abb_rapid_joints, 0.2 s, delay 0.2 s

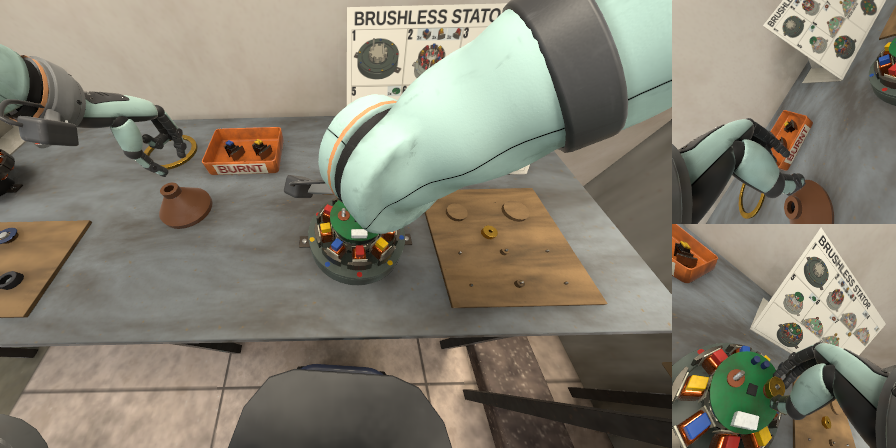R joints 157 40 -116 128 113 -79 153, 429 -40 945, 0 0 -100, 94 -33 0, 16, tips 7 25 104, 21 54 105, 5 53 104. L joints 120 106 -85 131 112 -74 61, 465 273 1002, 0 0 -100, -96 26 0, 16, tips 13 -19 104, 13 -59 105, 6 -36 62. Torso joints 138. Base. Head 3 41. Camera 215 6 1230, 54 4 -84, 6 -100 -2
T_ROB_R: MoveAbsJ [156.6,40.4,-115.6,128.0,113.4,-78.6,152.5], vmax, fine, tool0;
T_ROB_R: g_MoveTo 15.6;
T_ROB_R: Set_thumb [7.3,25.3,103.6];
T_ROB_R: Set_index [21.1,54.2,104.9];
T_ROB_R: Set_middle [4.6,52.8,104.1];
T_ROB_L: MoveAbsJ [120.2,106.2,-84.9,131.4,112.3,-73.7,61.1], vmax, fine, tool0;
T_ROB_L: g_MoveTo 16.0;
T_ROB_L: Set_thumb [13.1,-18.9,104.3];
T_ROB_L: Set_index [13.0,-58.8,105.2];
T_ROB_L: Set_middle [5.5,-36.2,62.0];
Set_torso [137.6];
Set_base [0.0,0.0,0.0];
Set_head [3.4,41.3];

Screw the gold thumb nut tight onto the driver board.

T_ROB_R: MoveAbsJ [156.6,40.3,-115.6,127.9,113.5,-78.6,152.4], vmax, fine, tool0;
T_ROB_R: g_MoveTo 20.8;
T_ROB_R: Set_thumb [7.1,22.1,103.7];
T_ROB_R: Set_index [21.0,57.2,105.2];
T_ROB_R: Set_middle [4.6,56.0,104.5];
T_ROB_L: g_MoveTo 16.2;
T_ROB_L: Set_thumb [13.5,-19.1,103.9];
T_ROB_L: Set_index [12.9,-58.7,105.2];
T_ROB_L: Set_middle [5.5,-37.0,61.6];
Set_base [0.1,0.0,0.0];
Set_head [3.4,41.4];
